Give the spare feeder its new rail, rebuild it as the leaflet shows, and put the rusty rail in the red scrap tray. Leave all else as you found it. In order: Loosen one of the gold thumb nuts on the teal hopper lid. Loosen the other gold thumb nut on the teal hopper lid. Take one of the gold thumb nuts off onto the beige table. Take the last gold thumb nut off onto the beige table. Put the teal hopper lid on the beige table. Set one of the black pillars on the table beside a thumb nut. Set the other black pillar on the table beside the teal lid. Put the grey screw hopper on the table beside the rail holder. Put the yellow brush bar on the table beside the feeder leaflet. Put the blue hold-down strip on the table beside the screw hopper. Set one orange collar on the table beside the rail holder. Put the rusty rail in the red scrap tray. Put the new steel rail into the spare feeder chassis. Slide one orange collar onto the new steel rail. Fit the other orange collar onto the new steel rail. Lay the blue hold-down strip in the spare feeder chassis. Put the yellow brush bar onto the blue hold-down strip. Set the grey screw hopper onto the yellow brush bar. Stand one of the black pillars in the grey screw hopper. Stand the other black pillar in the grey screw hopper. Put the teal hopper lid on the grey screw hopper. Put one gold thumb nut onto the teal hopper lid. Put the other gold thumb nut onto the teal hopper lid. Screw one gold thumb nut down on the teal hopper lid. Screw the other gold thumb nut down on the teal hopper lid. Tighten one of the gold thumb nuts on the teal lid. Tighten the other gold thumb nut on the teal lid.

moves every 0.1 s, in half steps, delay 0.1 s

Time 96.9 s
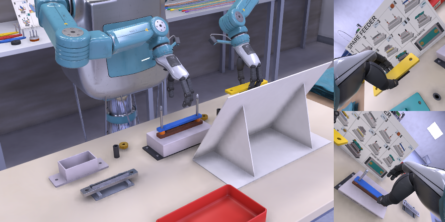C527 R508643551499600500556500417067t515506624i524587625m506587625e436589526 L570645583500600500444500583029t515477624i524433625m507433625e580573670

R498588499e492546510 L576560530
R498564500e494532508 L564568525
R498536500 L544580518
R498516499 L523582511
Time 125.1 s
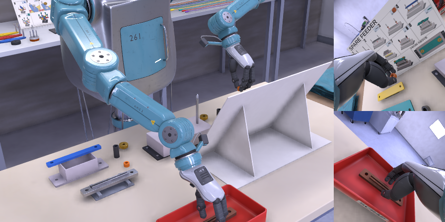C527 R522667449500600500558500419033t514522624i524570625m506570625e452596509 L559639574500600500432500574009t514469624i524445626m506445626e581574653

R459432525t501496500e403454452
R436458541
R421486553
R412500560502502500500
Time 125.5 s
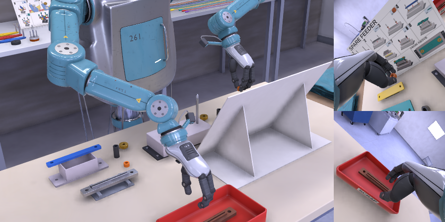C527 R510657457500600499558499419041t515518624i524574625m506575625e430589502 L559639574500600500432500574009t514469624i524445626m506445626e581574653

R410500560
R412502560502502501500
R412502560e412482510
R412502560e413480516
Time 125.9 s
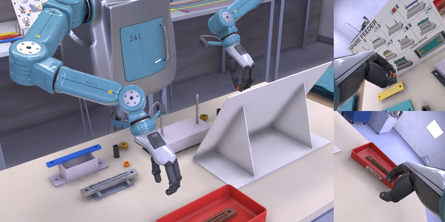C527 R491657469500600499557499418041t515518624i524574625m506575625e408587502 L559639574500600500432500574009t514469624i524445626m506445626e581574653

R412502558502502501500e415482522
R412504558e418480525
R412502558
R413502557
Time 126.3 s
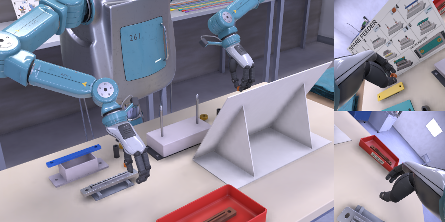C527 R472657482500600499556500417041t515518624i524574625m506575625e390582508 L559639574500600500432500574009t514469624i524445626m506445626e581574653

R415504557502502500500
R433516546
R454528530
R477524514
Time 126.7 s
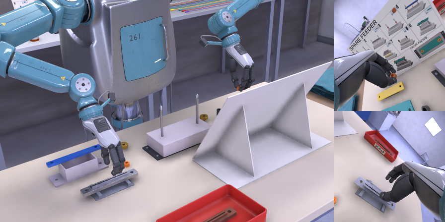C527 R458660492501600500555499417041t515518624i524574625m506575625e379578514 L559639574500600500432501574009t514469624i524445626m506445626e581574653

R493510504500500502500
R500502500 Lt504483495
hold
R500500500
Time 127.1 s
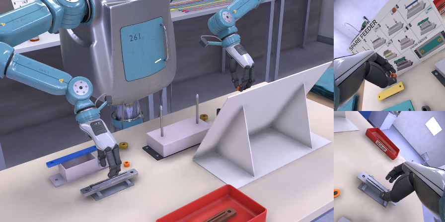C527 R457662492500600500555500417041t515518624i524574625m506575625e379578514 L559639574500600500432500574009t514469624i524445626m506445626e581574653

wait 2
R502500500
R508500498 L505500503500498500500 B499500497
R517500496500498500500 L510500506 B497500494
R525500494500496500500 L513500509500496500500 B496501490
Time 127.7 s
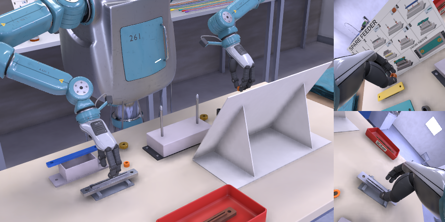C527 R457662492500600500555500417041t515518624i524574625m506575625e379579514 L559639574500600500432500573009t515469624i524445626m506445626e581574653

R531500492500494500500 L515500511500494500500 B494501487
R539500490500492500500 L521500511500494500500 B493501485
R542500487500492500500 L524500512500494500500 B492501483
R547500488500492500500 L525500516500492500500 B492501481
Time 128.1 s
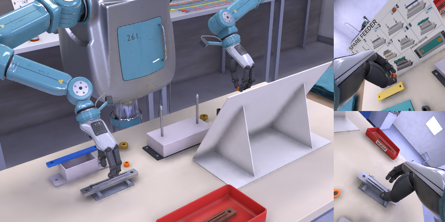C527 R457662492500600500556500417041t515518624i524574625m506575625e377582517 L559639574500600500432500574009t515469624i524445626m506445626e581574653

R553498489500492500500 L527500518500490500500 B491501479
R554498486500492500500 L529500517500490500500 B491501478
R554500486500492498500e544512478 L529500517500492500500 B491501478
R554500486500492498500e544508478 L529500517500492500500 B491501479
